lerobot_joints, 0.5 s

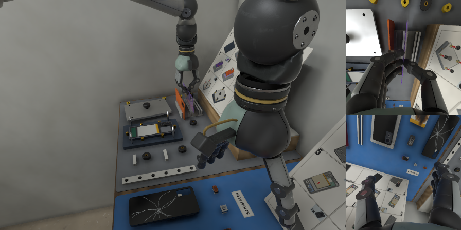R joints 120 47 -124 133 -68 7 82, 398 -220 193, 0 0 -100, 0 100 0, 126, tips 0 -75 145, 23 74 147, 0 74 147, -23 74 147. L joints 96 22 -126 57 -64 23 -76, 671 275 102, 0 0 -100, 91 -41 0, 0, tips 0 7 144, 23 -6 147, 0 -6 146, -23 -6 147. Torso joints 760. Base. Camera 188 -349 464, 46 71 -53, 82 -57 -5
{"right_j1.pos": 119.7, "right_j2.pos": 46.5, "right_j3.pos": -124.0, "right_j4.pos": 132.8, "right_j5.pos": -68.1, "right_j6.pos": 6.9, "right_j7.pos": 81.6, "right_grip.pos": 100, "right_thumb_x.pos": 0.0, "right_thumb_y.pos": -75.3, "right_thumb_z.pos": 145.1, "right_index_x.pos": 23.0, "right_index_y.pos": 73.7, "right_index_z.pos": 146.7, "right_middle_x.pos": 0.0, "right_middle_y.pos": 73.7, "right_middle_z.pos": 146.7, "right_ring_x.pos": -23.0, "right_ring_y.pos": 73.7, "right_ring_z.pos": 146.7, "left_j1.pos": 96.3, "left_j2.pos": 22.5, "left_j3.pos": -126.0, "left_j4.pos": 56.7, "left_j5.pos": -63.7, "left_j6.pos": 22.7, "left_j7.pos": -76.3, "left_grip.pos": 0, "left_thumb_x.pos": 0.0, "left_thumb_y.pos": 7.5, "left_thumb_z.pos": 144.5, "left_index_x.pos": 23.0, "left_index_y.pos": -6.2, "left_index_z.pos": 146.6, "left_middle_x.pos": 0.0, "left_middle_y.pos": -6.4, "left_middle_z.pos": 146.0, "left_ring_x.pos": -23.0, "left_ring_y.pos": -6.2, "left_ring_z.pos": 146.7, "t1.pos": 759.7, "forward.pos": 0.0, "left.pos": 0.0, "turn_left.pos": 0.0}

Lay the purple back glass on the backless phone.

{"right_j1.pos": 119.7, "right_j2.pos": 46.5, "right_j3.pos": -124.0, "right_j4.pos": 132.8, "right_j5.pos": -68.1, "right_j6.pos": 6.9, "right_j7.pos": 81.6, "right_grip.pos": 100, "right_thumb_x.pos": 0.0, "right_thumb_y.pos": -75.3, "right_thumb_z.pos": 145.1, "right_index_x.pos": 23.0, "right_index_y.pos": 73.6, "right_index_z.pos": 146.8, "right_middle_x.pos": 0.0, "right_middle_y.pos": 73.6, "right_middle_z.pos": 146.8, "right_ring_x.pos": -23.0, "right_ring_y.pos": 73.6, "right_ring_z.pos": 146.8, "left_j1.pos": 103.1, "left_j2.pos": 24.8, "left_j3.pos": -122.4, "left_j4.pos": 63.9, "left_j5.pos": -74.1, "left_j6.pos": 24.0, "left_j7.pos": -67.3, "left_grip.pos": 0, "left_thumb_x.pos": 0.0, "left_thumb_y.pos": -7.2, "left_thumb_z.pos": 137.2, "left_index_x.pos": 23.0, "left_index_y.pos": 2.2, "left_index_z.pos": 142.8, "left_middle_x.pos": 0.0, "left_middle_y.pos": 0.6, "left_middle_z.pos": 143.0, "left_ring_x.pos": -23.0, "left_ring_y.pos": 1.8, "left_ring_z.pos": 142.6, "t1.pos": 759.6, "forward.pos": 0.0, "left.pos": 0.0, "turn_left.pos": 0.0}
